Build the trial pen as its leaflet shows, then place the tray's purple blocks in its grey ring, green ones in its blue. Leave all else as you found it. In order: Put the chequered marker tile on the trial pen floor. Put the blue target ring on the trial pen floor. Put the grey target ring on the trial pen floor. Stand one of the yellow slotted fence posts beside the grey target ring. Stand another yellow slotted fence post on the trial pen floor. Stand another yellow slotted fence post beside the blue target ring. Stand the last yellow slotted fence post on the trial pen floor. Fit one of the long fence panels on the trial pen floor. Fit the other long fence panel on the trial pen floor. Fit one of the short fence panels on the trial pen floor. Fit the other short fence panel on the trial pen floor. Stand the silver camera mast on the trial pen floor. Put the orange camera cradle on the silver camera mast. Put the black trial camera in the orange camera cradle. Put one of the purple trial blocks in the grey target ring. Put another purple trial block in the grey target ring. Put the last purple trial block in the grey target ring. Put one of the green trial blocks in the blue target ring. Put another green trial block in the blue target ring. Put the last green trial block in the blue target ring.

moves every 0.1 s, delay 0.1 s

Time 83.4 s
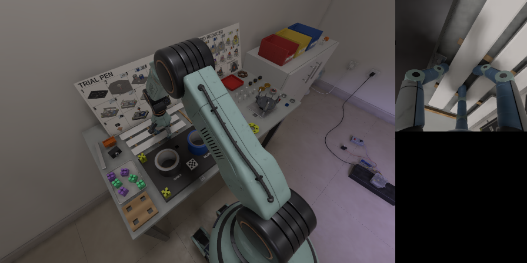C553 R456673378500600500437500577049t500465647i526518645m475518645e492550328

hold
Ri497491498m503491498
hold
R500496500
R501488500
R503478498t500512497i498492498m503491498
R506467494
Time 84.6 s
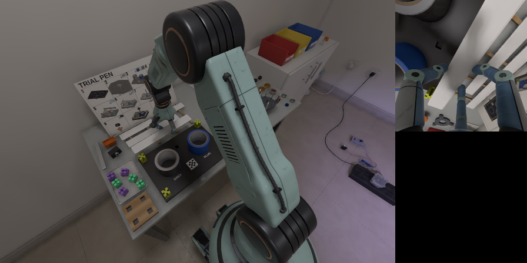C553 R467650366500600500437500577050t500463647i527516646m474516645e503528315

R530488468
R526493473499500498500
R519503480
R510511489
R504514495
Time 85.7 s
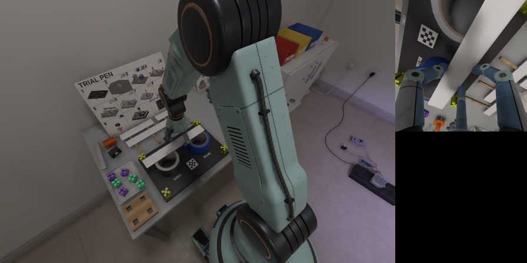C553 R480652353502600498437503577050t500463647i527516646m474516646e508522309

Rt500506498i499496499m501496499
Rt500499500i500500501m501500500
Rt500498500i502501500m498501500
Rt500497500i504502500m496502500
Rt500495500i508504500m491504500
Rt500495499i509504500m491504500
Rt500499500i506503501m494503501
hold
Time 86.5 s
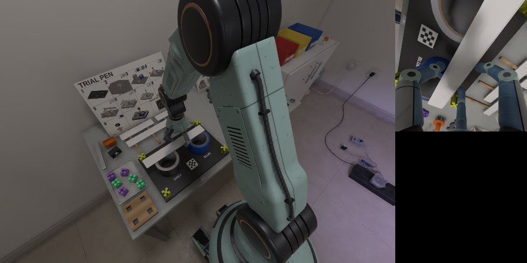C553 R480652353502600498437503577068t500456646i535521646m465521646e508522309

R499501499498500498500
R497503499494500495500
R495504498490500493500
R493503497488500491500
R492502495487500490500
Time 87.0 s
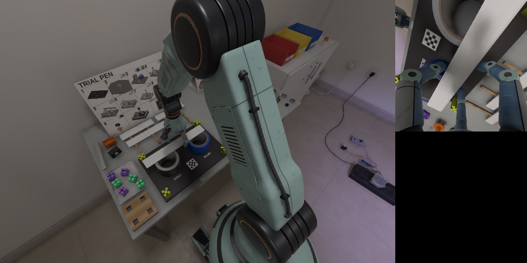C553 R478653352510599487437516576068t500458647i536521647m464521647e505526312

R491502493487500489500
R491503493487500489500t500501500i499499500m501499500
R492503494487500490500
R494503495487500490500t500503499i497498499m503498499
R496503496487500489500t500508498i490494497m510494497
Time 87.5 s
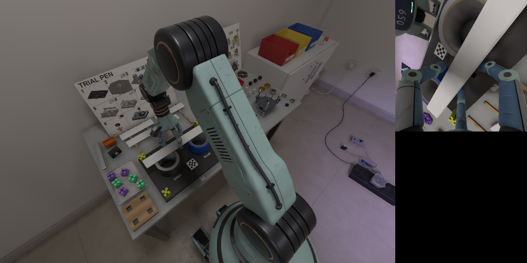C553 R474654348530588462444548568065t500459647i535521647m465521647e494540322

R497503497487500489500t500505500i496497500m504497500
R499502499487500490500t500503500i497498500m503498500
R501502499488500490500t500507499i492496499m507496499
R501502499488500490500t500501500i498499500m502499500
R500501499490500492500t500506499i493496498m507496498
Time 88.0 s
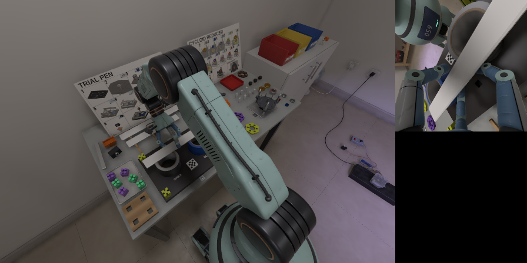C553 R474654346546569444456573553045t500468645i526515645m474515645e487557330

R500498500495500496500t500502501i498499501m501499501
R501495500m502499501
R501494499t500502501i499499502m501499502
R500494499t500504501i497498501m502499501
R500494500t500504500i496498500m503498500
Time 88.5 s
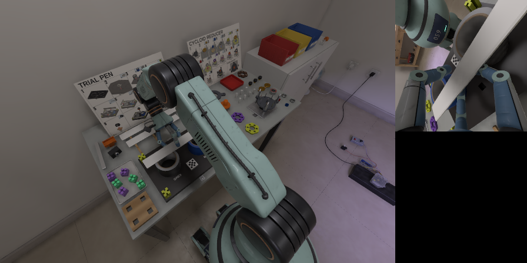C553 R474652346548565441459576550039t500472647i524514647m476514647e487558330

R501495499t500505500i495497500m504497500
R501496499t500505500i495497500m504497500
R501496499t500505500i496497500m504498500
R502496498t500505500i495497500m505498500
R502497498t500505500i495497500m505498500
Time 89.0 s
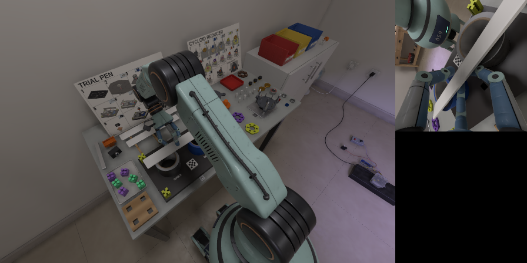C553 R475649345548565441459576550026t500479647i518511647m481511647e487556329

Rt500505500i495497500m504497500
Rt500505500i495496499m504497500
Rt500505500i494496499m504497500
Rt500505500i495496499m505497500
Rt500505500i495497500m505497500
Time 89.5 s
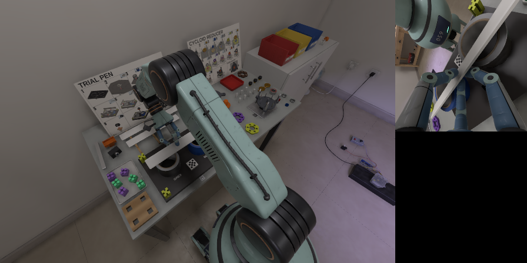C553 R475649345548565441459576550011t500487647i511507647m487507647e488556329

Rt500500499i495497500m505497500
Rt500500499i494496499m506497499
Ri499499499m506496499
Rt500502499i497497498m503498498
Rt500509496i490493494m508494495
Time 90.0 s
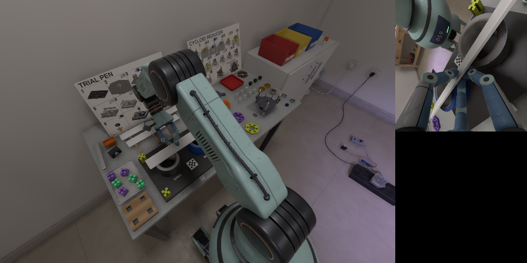C553 R475649345548565441459576550006t500485647i508505647m492505648e488556329

Rt500515493i482489488m515490489
Rt500518490i480487485m518488486
Rt500517491
Ri482487486
R500496500
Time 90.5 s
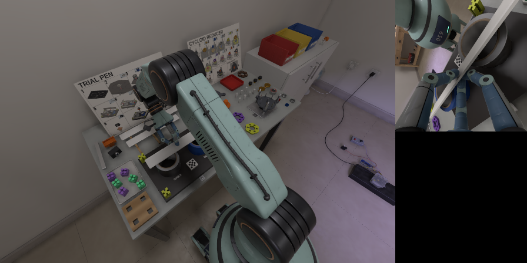C553 R475649345548565441459576550002t500488646i505504646m494504646e488556329

R500489500
R499484501501500501500
R498483502503500502500
R498486504506500504500
R496493507509500507500
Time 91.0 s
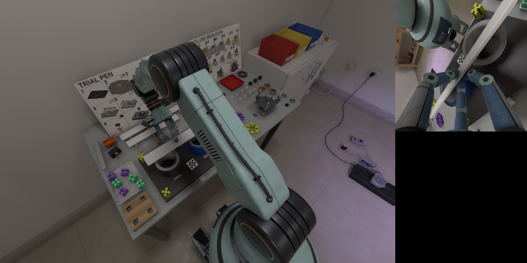C553 R474642346546569444456572553002t500488646i505504646m494504646e490549326

R495498509511500509500
R494500510513500510500
R494501510514500511500t500517491i483487487m516488488
R494501510514500511500
R495500509514500511500
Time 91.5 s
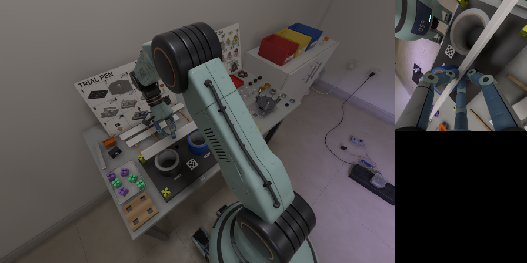C553 R471643352531588463445548568002t500488646i505504646m494504646e495538320

R495500509514500511500
R494501510514500511500
R494501510515500511500
R495501509514500511500
R495501508512499510500i484486487
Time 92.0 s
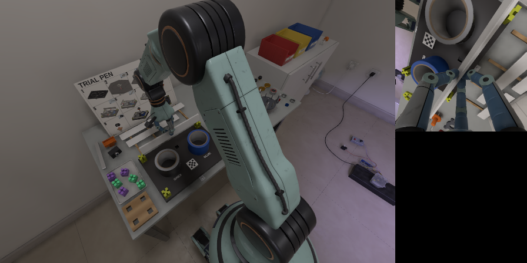C553 R467644357514598485438520576002t500488646i505504646m494504646e500530314

R496506507510500508500
R497513505507500506500
R498517503504500504500
R499516501502500501500
R500512500501500500500
